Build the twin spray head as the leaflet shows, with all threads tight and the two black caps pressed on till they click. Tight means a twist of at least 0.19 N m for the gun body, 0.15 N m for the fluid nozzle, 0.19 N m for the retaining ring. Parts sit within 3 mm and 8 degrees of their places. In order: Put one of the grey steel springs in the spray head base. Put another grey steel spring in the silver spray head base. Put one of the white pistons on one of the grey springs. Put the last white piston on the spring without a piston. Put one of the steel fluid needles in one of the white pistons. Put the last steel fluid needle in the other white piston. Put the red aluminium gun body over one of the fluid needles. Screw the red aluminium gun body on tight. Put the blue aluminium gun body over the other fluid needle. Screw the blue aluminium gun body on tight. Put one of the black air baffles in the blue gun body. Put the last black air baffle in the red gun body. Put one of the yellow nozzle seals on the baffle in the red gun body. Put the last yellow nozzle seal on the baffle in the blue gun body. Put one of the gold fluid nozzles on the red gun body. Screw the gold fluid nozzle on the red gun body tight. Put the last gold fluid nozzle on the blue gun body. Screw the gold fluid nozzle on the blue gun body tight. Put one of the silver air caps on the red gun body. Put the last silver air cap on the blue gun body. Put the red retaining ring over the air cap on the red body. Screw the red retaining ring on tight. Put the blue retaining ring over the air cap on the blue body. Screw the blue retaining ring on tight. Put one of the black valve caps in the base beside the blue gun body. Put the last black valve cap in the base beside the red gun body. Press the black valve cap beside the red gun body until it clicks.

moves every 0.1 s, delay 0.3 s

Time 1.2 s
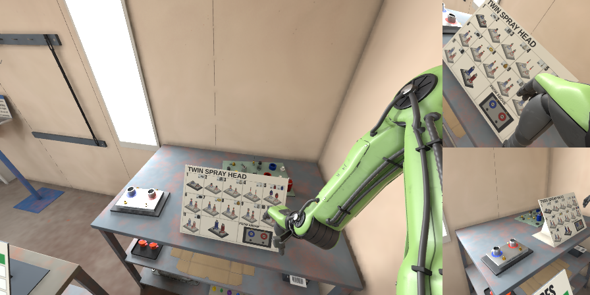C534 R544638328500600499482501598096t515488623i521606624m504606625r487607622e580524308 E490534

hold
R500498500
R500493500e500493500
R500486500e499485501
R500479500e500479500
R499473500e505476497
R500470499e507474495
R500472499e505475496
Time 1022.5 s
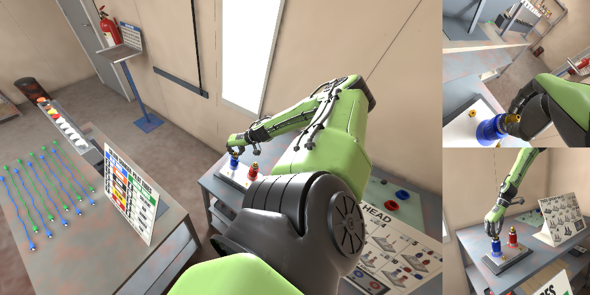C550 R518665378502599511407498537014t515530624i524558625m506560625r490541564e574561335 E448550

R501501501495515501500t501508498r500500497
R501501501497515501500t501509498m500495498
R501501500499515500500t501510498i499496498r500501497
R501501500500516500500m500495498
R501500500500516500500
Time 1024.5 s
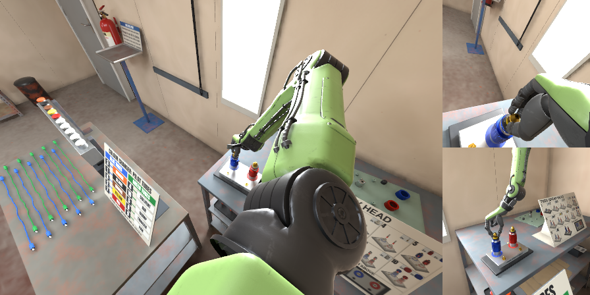C550 R518665379489599497488502599013t515530624i524558625m506559625r490543556e558552344 E448550

Rt500497500i500503500m500503500
Rt500496500i500504500m500504499
Rt500493500i500511500m500509500r500499502
Rt500497500r500499505
Rr500499505
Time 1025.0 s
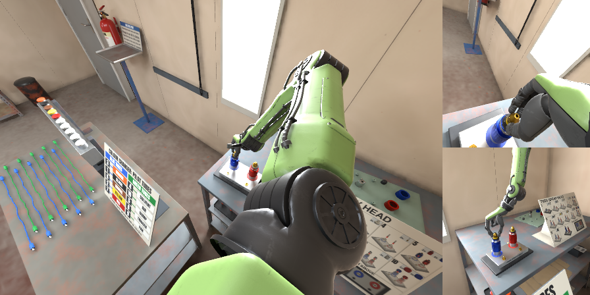C550 R518665379488599497491502600017t515528624i524559626m506561626r490543556e558552344 E448550

Ri500502500r500499505
Rr500499504
R499500500501497498500r500499504
R499500500501491494500
R498500499501486492500r500499501
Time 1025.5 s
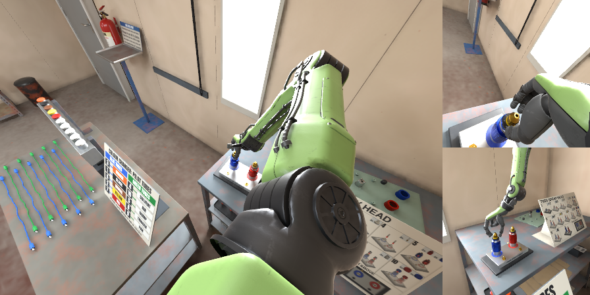C550 R518665379488599497491502600032t515523624i524571626m506570626r490542562e558552344 E448550

R498500499501484491500
R498500500501485493500
R499499500500485496500
R501499500499485500500
R502499499500484504500
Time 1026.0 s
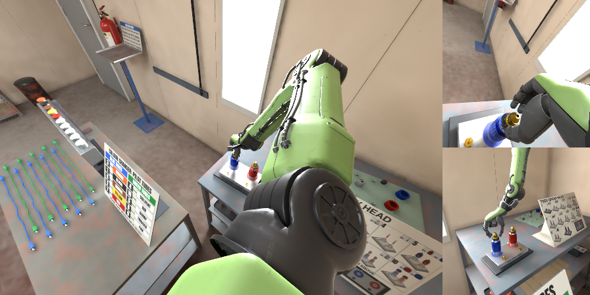C550 R518666379498600497475502597032t515523624i524571626m506571626r490540566e557551345 E448550

R501500499501484505500
R499501499502484502500
R498501500502485498500
R497501500501485498500
R498501500501485499500
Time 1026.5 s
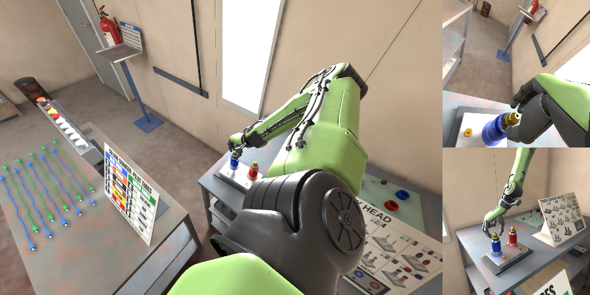C550 R518665379499600497449502586032t515523624i524571626m506571626r490540566e570557338 E448550

R501500499500485500500
R502499499501485500500
R500499499502485500500
R499499499504484499500
R499499499505484498500
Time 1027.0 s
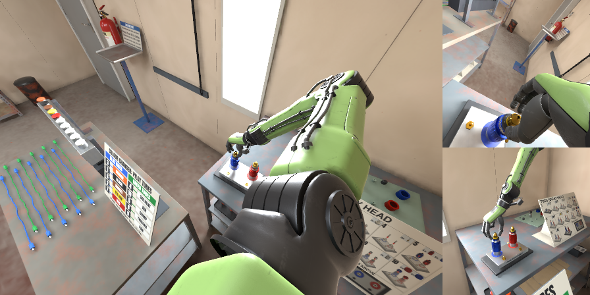C550 R518666379501600499428501569032t515523624i524571626m506571626r490540566e573559336 E448550

R500499499505485498500
R500499499505485498500
R500500499505488499500
hold
hold
